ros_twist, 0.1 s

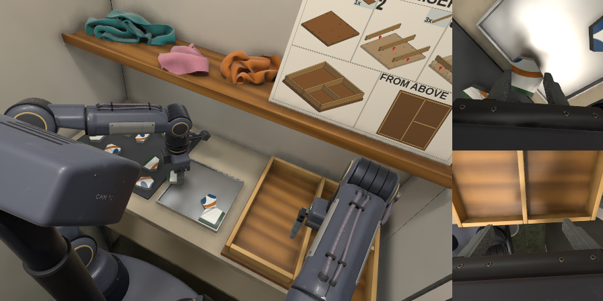R 279 -362 173, 0 0 -100, 0 -100 0, 110. L 390 74 42, 0 0 -100, -70 -72 0, 51. Base. Camera -87 -225 717, 68 21 -70, 41 -91 12

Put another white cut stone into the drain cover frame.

right_twist: {linear: {x: 0.000, y: 0.000, z: 0.000}, angular: {x: 0.00, y: 0.00, z: 0.00}}
right_gripper: {position: 0.110}
left_twist: {linear: {x: -0.046, y: -0.071, z: 0.001}, angular: {x: -0.02, y: -0.08, z: 0.77}}
left_gripper: {position: 0.047}
cmd_vel: {linear: {x: 0.000, y: 0.000}, angular: {z: 0.00}}
